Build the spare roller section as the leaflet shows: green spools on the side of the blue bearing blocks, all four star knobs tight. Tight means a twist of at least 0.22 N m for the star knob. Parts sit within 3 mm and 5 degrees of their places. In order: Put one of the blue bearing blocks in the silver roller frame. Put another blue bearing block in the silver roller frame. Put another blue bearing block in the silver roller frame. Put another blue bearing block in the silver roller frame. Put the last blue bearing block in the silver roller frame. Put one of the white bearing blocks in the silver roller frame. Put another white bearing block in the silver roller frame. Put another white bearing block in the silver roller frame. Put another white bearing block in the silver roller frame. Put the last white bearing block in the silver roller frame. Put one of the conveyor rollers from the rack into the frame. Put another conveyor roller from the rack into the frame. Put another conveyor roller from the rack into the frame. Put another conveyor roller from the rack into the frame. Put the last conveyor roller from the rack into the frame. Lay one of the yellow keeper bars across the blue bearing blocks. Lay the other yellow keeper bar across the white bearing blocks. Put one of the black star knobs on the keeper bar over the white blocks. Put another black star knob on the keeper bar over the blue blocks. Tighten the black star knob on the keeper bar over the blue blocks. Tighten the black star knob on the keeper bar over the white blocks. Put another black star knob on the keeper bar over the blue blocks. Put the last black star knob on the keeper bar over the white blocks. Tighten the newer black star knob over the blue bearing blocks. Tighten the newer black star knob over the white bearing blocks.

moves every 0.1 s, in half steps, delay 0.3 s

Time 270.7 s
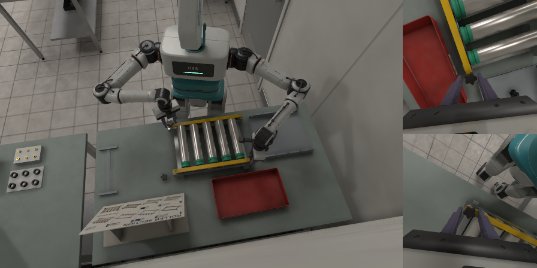C565 R454795402501600500583499556047e380739415 L563795350500600500491500600047e609727409

R500500500500392502500 L498500500500384500500
R500500500500392502500 L500500500500384502500e498496498
R500500500500392500500 L500500500500384502500
R498500500500392500500 L500500498500384500460
R498498500500392500500 L500500500500386500460
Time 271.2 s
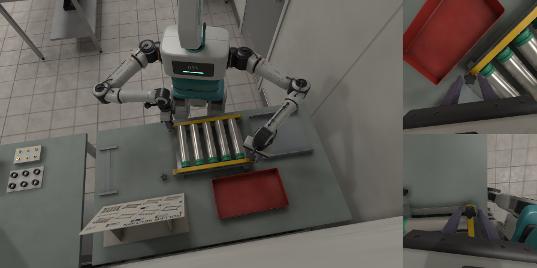C565 R454795402501600500485500599047e380739415 L562795350500600500404500528047e609726409

R500500500500392500500 L500500500500394500460e500496500
R502500500500392502500 L500500500500432502461
R500500500500392502460
R500500500500392500460
R500500500500398500460
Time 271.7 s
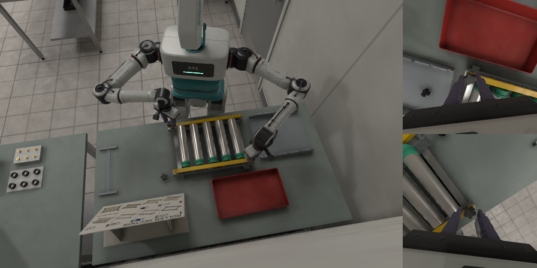C565 R453795402501600501412500548047e380739415 L562795350500600500422500437036e609726409

R500500500500436500460
R498500500500478500490 L496500501500500500500
R500500500500498500490
R500500500500500500490
hold
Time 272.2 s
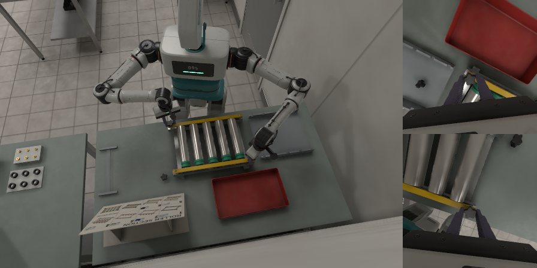C565 R453795402500600500408500461035e380739415 L562795350500600500429500429036e609726409

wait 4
R500500500500548500500 L496500501500550500500
R500502500500596500500e498494500 L496500501500598500500
R500502500500612500500 L498500500500614500500
R500502500500612500500 L498500500500616500500
R500502500500612500500 L498500502500618500500e502498504
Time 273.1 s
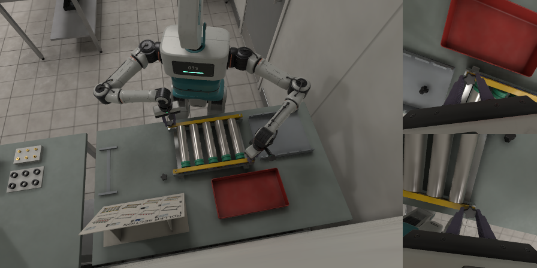C565 R453795402500600501400500495035e380738415 L562795350500600500409500458036e609726409

R500502500500612500500 L500500502500616500500
R500502500500612500500 L500500500500614500500
R500502500500612500500 L500500500500614500500
R500502500500612500500 L500500500500616500500e498496498
R500502500500612500500e494498503 L502500500500616500500
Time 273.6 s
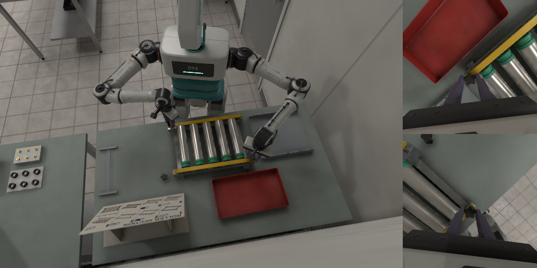C565 R454795402500600501447500585035e380739415 L562795350500600500421500561036e609727409

R500500500500612498500 L502500500500614500500
R500500500500612498500 L502500500500614498500
R500500500500612500500 L502500498500614498500
R500500500500612500500 L502500498500614500500
R500500500500614500500 L501500496500616500500
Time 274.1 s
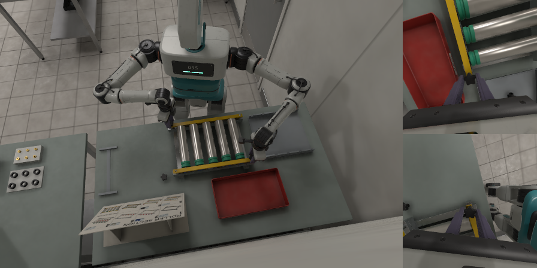C565 R454795402501600500548500588035e380739415 L562795350500600500517499599036e609726409

R500500500500614500500e500496498 L503500496500612500500e499498496
R500500500500612500500 L501500496500590500500
R500500500500608500500 L501500494498566498500
R500500500500588500500 L501500496498550500500
R500500500500566500500 L500500500498540500500
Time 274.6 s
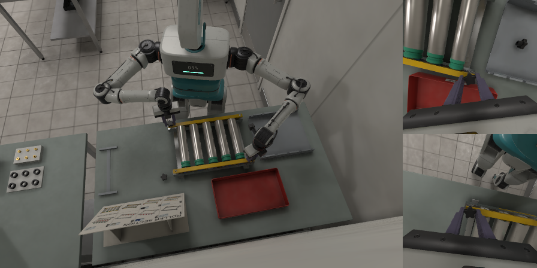C565 R454795402501600499599500511035e380740415 L563795350500600501589499545036e609727409

R502500500500550498500 L500500500500522500500
R502500500500540500500 L500500500500508500500
R502500500500524500500
hold
hold
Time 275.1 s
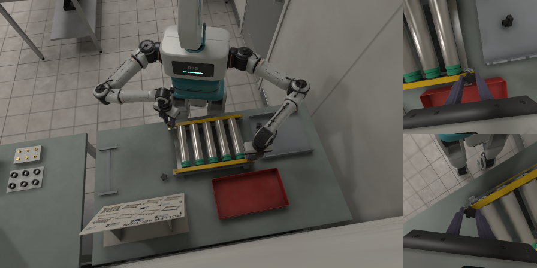C565 R453795402499600499583500444035e380740415 L562795349501600500599499512035e609727409

L502500502500522500500
L502500502500540500500
L502500502500530500500
hold
L502500500
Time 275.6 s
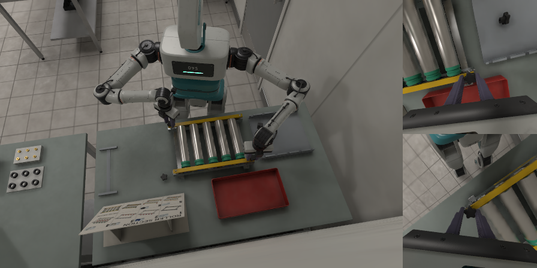C565 R453795402499600499581500441035e380740415 L562795349501600499600499498035e609728409

hold
R502500498500504500500
R502500498500518498500
R502500498500532498500
R502500498500526500500
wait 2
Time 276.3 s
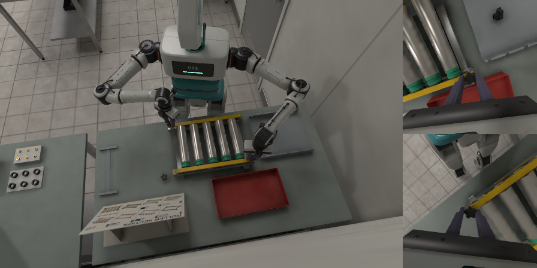C565 R453795402499600499576500435035e380740415 L562795349500600499600500493035e609728409

R500500498500504498516 L502500500500502500516
hold
hold
hold
hold
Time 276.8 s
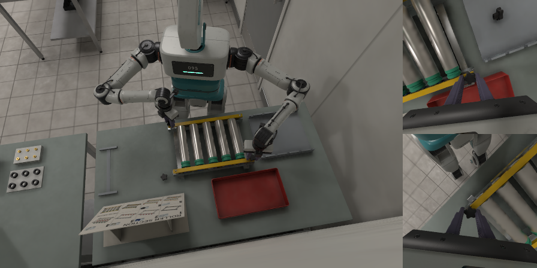C565 R453795402500600499571500430035e380740415 L562795349500600499600500493035e609728409

hold
R500496500 L500496500
R500476500 L500474500
R500454500e501456494 L500450500e498478498
R498444502e499440496 L500442502e498474500
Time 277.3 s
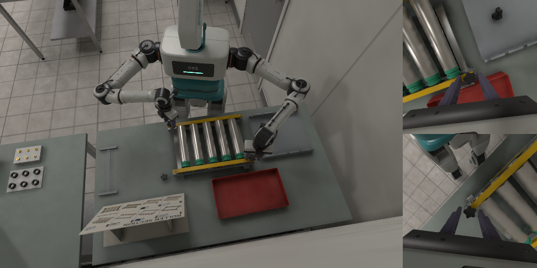C565 R453795401500600499571499429051e380740415 L563795349500600499600500492051e609728409

R498448502e500454498 L500448502
R500470500500500500500e502478498 L500468500
R500492500
L500500500
hold
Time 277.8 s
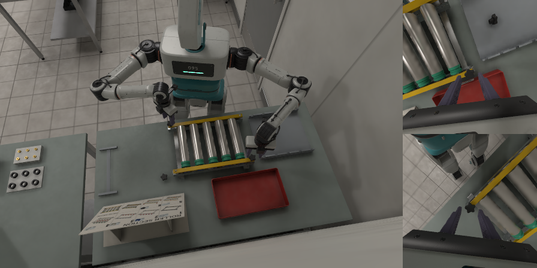C565 R453784402500600499570499429051e380731415 L563783349500600499600500492051e609723409

B500500501
B500500509
B500500524
L504500500 B500500541
R502498500 B500500554
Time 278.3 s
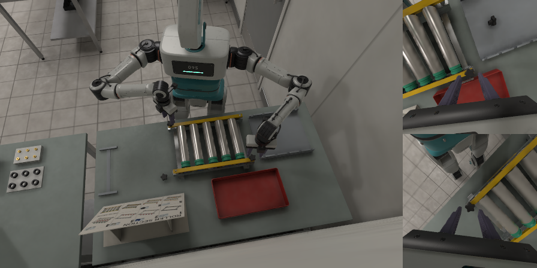C565 R453783401500600499571499429051e380730414 L563782350500600499600500493051e609722409

L502500502 B500500562
R502500500 L500500502 B500500566
B500500566
B500500560
B500500549
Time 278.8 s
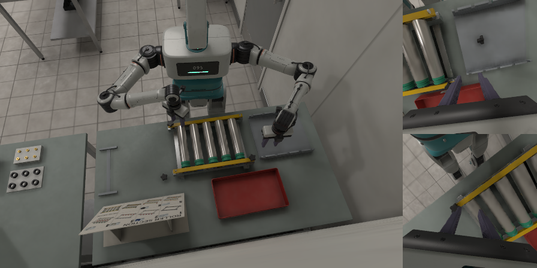C565 R470783395500600499584499446051e396730392 L589782368501600499599500514051e621722436

B500500534
B500500518
R498500500 L499500498
R496500499 L497500497
hold
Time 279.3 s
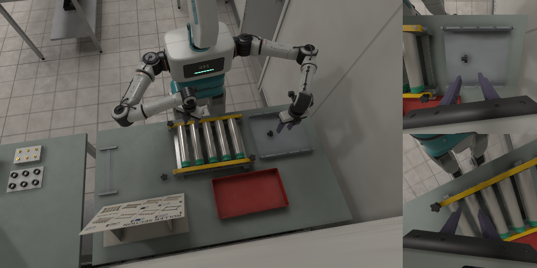C565 R484783393500600499591499460051e411730379 L605782384500600499596500529051e626722456

L500500500
hold
hold
hold
R485506478500480500500 L500502502500482500500
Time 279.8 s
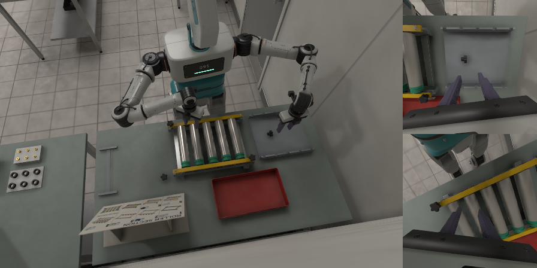C565 R484783393500600499592499460051e411730378 L605782384501600500596500530051e626722457

R470514453500456500504 L500502502500462502500
R457520432500434500500 L497502503501438504500
R449524417500420500500 L497504505500418506505
R444526412500414500500 L496506507502410509500
R442528409498414500500 L496508507503408511503e506500518
R443528407498412500500 L496510507507406514500e504496516
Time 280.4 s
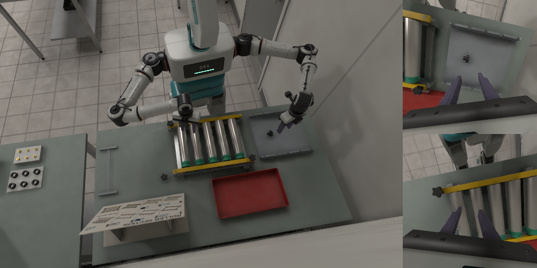C565 R478785384501600499599499489051e404732381 L605782385499600500584501554051e627723457

R441528407498410501500 L494510507508404517504
R441528407498410501500 L494512507510402517500
R439528406498410500500 L494514509514404518500
R439528406498408500504 L494516509517404521500
R441528407498408500500 L492516508521402524500
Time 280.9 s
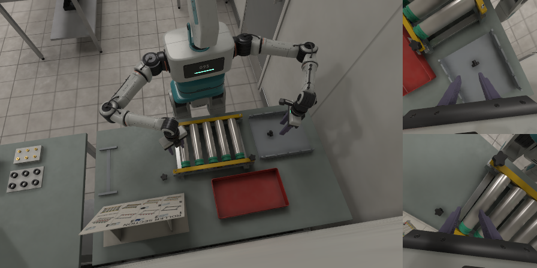C565 R461794357501600501571499571055e393736388 L604785388487599498502502600054e628724463

R454534422498426500500 L492518506525400525503e504504517
R473542452498456501500 L494518507529402526500
R491536477496480501497 L494518507532404527500
R500518492 L494518507536406528500
R500504498498498500500 L492520508540408531500
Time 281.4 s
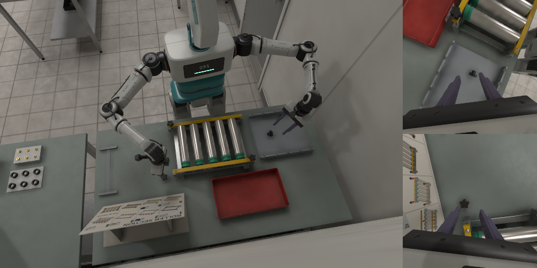C565 R447803334501600502503498600059e394739387 L601790390468595496423476560057e630727468

L492522508544410532500
Re500502500 L491524510549412533500e501506511
Re500492498 L490524508553414534500
L492522506557418535500
L492524508561422538500
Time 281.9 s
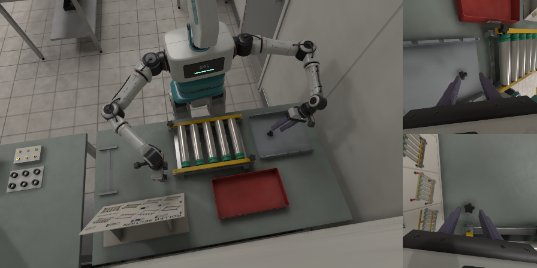C565 R446806332501600500497500600056e394739387 L599794392449586493417449478057e630730471

L492524506564428539500
L492524506567434537500
L493520504558446533500
L497516503543462525500
L500508502527478515500
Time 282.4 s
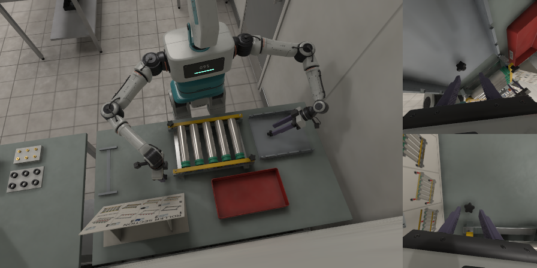C565 R446806332501600500497500600056e394738387 L597801393428569489481465408057e630733471

L500504502511490505500
L500500500502498500500
hold
hold
R502518499 L500518500
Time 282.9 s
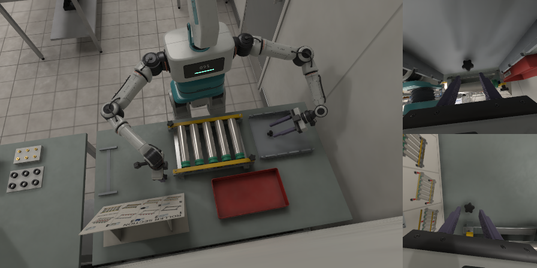C565 R446806332501600500497500600056e394738387 L596804394419557487516499401057e629737468

R505534497500498500500 L500532500500498500500
R504542499 L500538500
R502538500 L502536500
R500530500 L500528502e497518497
R500520500 L500518502e498516501
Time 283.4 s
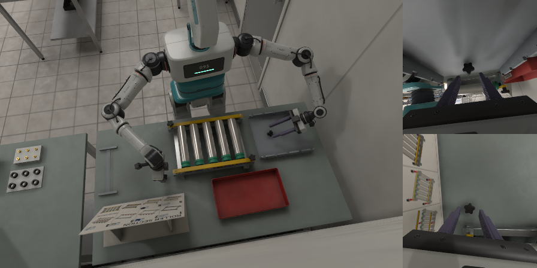C565 R447811332501600500496500600056e395741387 L596809394419557486516499401057e629739467

Le499508504
R500502500 L500502500
hold
R500500500500500500460 L500500500500500500460
R500500500500500500460 L500500500500500500460
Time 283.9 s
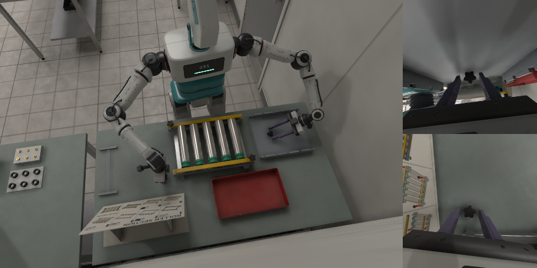C565 R447817332501600500496500600056e395743387 L596814394419557486516499401057e628742466

R500500500500500500460 L500500500500500500460
L500500500500500500460
R500500500500500500460 L500500500500500500490
R500500500500500500490 L500500500500500500490
R500500500500500500490 L500500500500500500490
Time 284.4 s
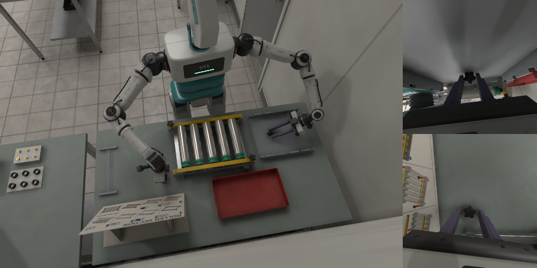C565 R447817332501600500496500600041e395743387 L596814394419557486516499401036e628742466

R500500500500500500490
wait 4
R502470500 L502486499501502490500
R506440501500494500500 L504474499500504477500
R512418503500460500500 L509474498499506465500
R517408504502424500500 L513480499499508454500
R524402504502406500500 L515484498500510444500
R530408505500404500500 L519488497499512438500
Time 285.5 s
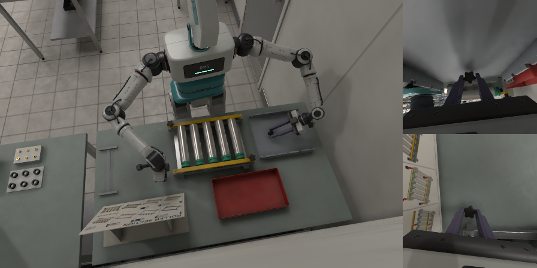C565 R447808332501600500490500600036e395739386 L597811394426566488514497401036e630737470

R531436508500404502500 L520490495498512435500
R533468508500404502500 L520494495498512434500
R535490507502404500500 L522498495498512434500e493474469
R535498507502404500500 L522500495498512434500
R530504505500414500500 L522504495498512434500
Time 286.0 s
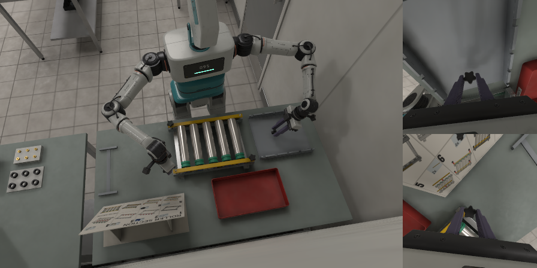C565 R455787334500600500417500556036e400731383 L601807393471595492501492400036e630730471

R524512504500428500500 L522508495498512435500
R516526504500458500500 L520512495499510440500
R512534503500486498500 L516516496499510448500
R506524501 L511522497500508461500
R502510500500500500500 L509524498499504473500
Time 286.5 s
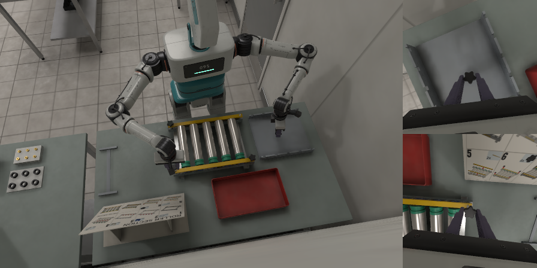C565 R462787336499600501401499486036e404731381 L606808392526596491486495401036e628726460

L504516499499502487500
hold
hold
R500502500 L500504500500500500500e497492495
R498506500500498500500 L500506500e497498495
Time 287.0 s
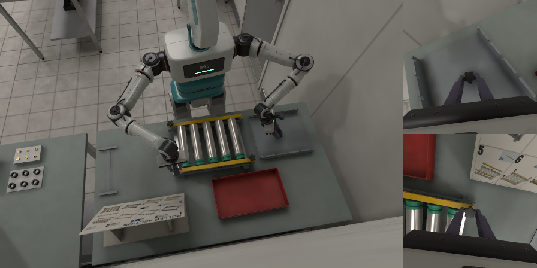C565 R463792336499600501402500479036e405734381 L609813391555583488480500402036e623729447

R498508500 L500506500e499500498
R498508500 L500506500e499504498
R500506498 L500504500
R500506498 L500504500
R500504500
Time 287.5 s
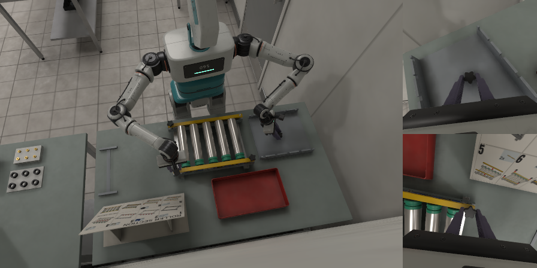C565 R463793336500600501402500478036e404734381 L609815391555583488480500402036e622729446

hold
R499502498
hold
hold
L500502500
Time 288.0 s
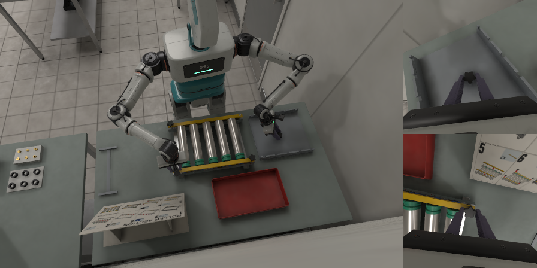C565 R463794336499600501402500478036e405734381 L609815391555583488480500402036e622729446

L500504500500500500521
hold
hold
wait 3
L500500500501500502500
L500498500504500516500
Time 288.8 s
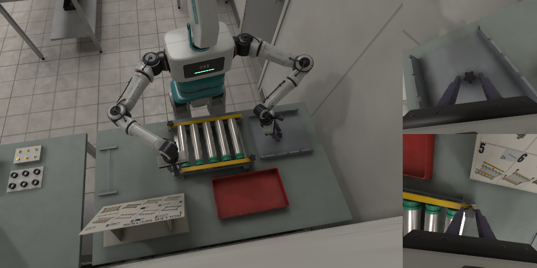C565 R463794336499600501402500478036e405734381 L609816391555583488480500402057e622729446

L500494500507500531500
L500496500510500544500
L498498500510500550500
L498498500510500550500
L498498500509500546500
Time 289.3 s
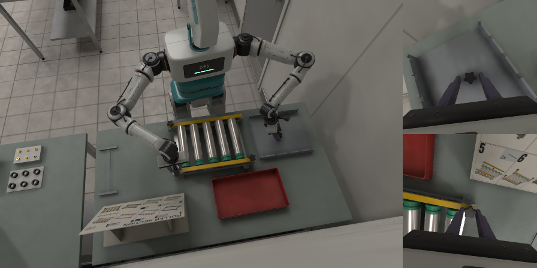C565 R463794336499600501402500478036e405734381 L609815392541591492480500402057e624728451

L499502498506500533500
L500504498503500521500
L500502500501500511500
L500502500
hold
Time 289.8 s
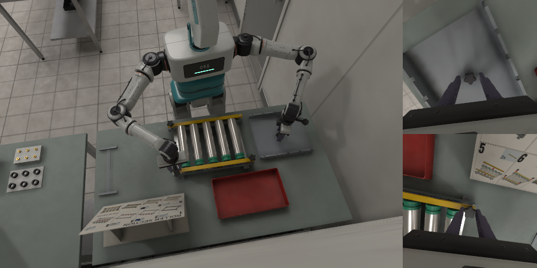C565 R463794336499600501402500478036e405734381 L608815391503600499480499402057e628729461

hold
L500500500500500500460
L500500500502500500460
L500500500500500500460
L500500500500500500460
L500500500500500500464
hold
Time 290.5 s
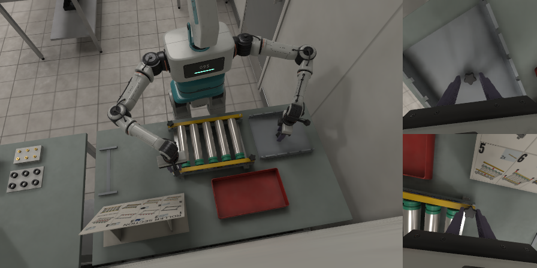C565 R463794336499600501402500478036e405734381 L609815391500600500480499402044e628729462

hold
hold
L493476502
L481450510e500480506
L450440525500506500500e501476511
L417446541502514500500
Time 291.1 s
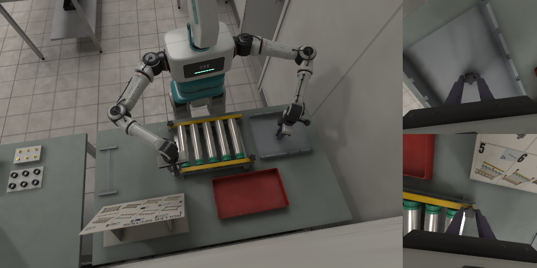C565 R463794336499600501402500478036e405734381 L608815391500600499480499402036e628729462

L401452547502516500500
L397456548502516500500
L394460545502516500500
L392464545502516500500e490476467
L392462545501514502500
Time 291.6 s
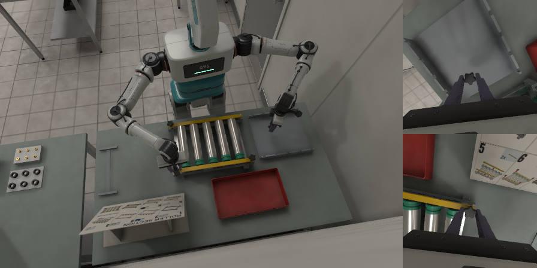C565 R463794336499600501402500478036e405735381 L592801399500600499472499404036e629725465

L396462544501514502500
L405468540502514500500
L419478533502514500500
L447504522
L472526512
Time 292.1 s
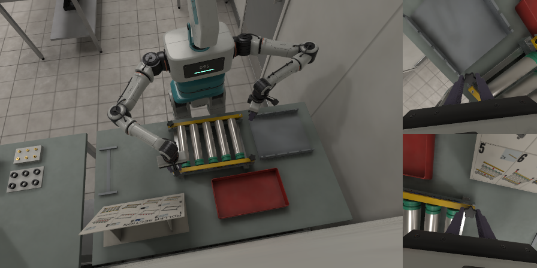C565 R463794336499600501402500478036e405734381 L562789413501600499458499409036e624717452

L488524505
hold
L500502500500502502500
hold
L500500500500500500500
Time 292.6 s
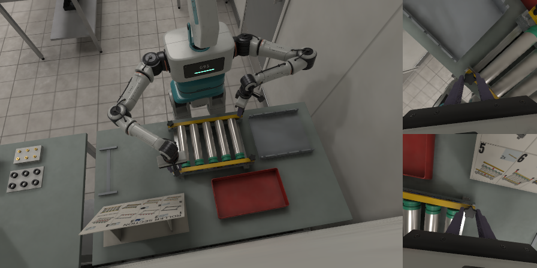C565 R463794336499600501402500478036e405734381 L552791417500600500453500412036e621717446

hold
hold
L500502498
L501506496
L499508496
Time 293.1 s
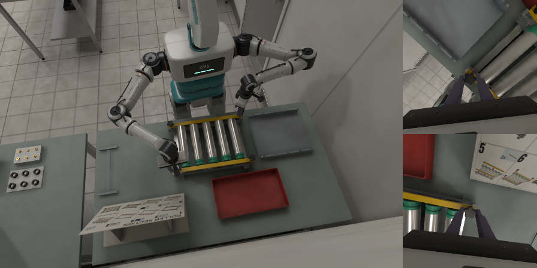C565 R463794336499600501402500478036e405734381 L552791417500600499453499412036e621718446

L499506498
L500504500
L500504500
L500506500e498496500
hold
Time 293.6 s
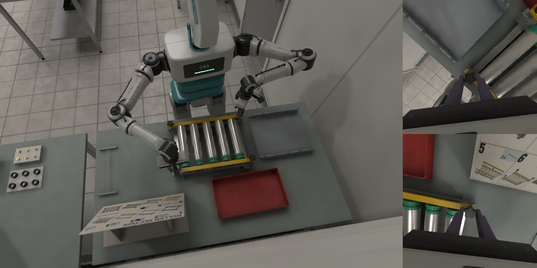C565 R463794336499600501402500478036e405734381 L552793417500600499453499412036e621718446

hold
L499500498
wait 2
R500502498498550500500 L499500498500548500500
R500502498498598500500 L499500498500596500500
R500502498500614500500 L499500498500612500500e502502500
